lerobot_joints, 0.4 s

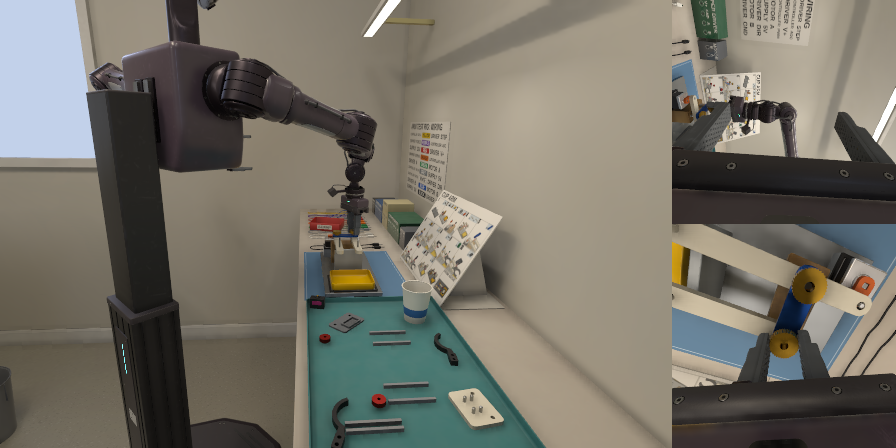R joints 72 17 -87 56 -78 -13 144, 569 -113 988, 0 0 -100, 29 96 0, 28. L joints 28 107 -82 121 46 34 -12, 429 305 1240, 71 -71 0, 0 0 100, 110. Torso joints 918. Base. Camera -413 -919 1349, 72 65 -26, 67 -74 2
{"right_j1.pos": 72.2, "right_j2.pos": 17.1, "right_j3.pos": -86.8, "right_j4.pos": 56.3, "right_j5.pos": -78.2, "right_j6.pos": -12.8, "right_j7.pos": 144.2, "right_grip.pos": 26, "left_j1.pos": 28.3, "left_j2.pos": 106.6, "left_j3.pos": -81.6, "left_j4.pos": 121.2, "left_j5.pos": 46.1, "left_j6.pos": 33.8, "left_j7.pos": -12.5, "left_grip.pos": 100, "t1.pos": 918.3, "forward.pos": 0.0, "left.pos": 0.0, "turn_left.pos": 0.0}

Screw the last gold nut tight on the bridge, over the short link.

{"right_j1.pos": 71.9, "right_j2.pos": 17.0, "right_j3.pos": -86.4, "right_j4.pos": 55.9, "right_j5.pos": -78.4, "right_j6.pos": -13.3, "right_j7.pos": 146.4, "right_grip.pos": 39, "left_j1.pos": 28.3, "left_j2.pos": 106.6, "left_j3.pos": -81.7, "left_j4.pos": 121.1, "left_j5.pos": 46.2, "left_j6.pos": 33.8, "left_j7.pos": -12.4, "left_grip.pos": 100, "t1.pos": 918.4, "forward.pos": 0.0, "left.pos": 0.1, "turn_left.pos": 0.0}
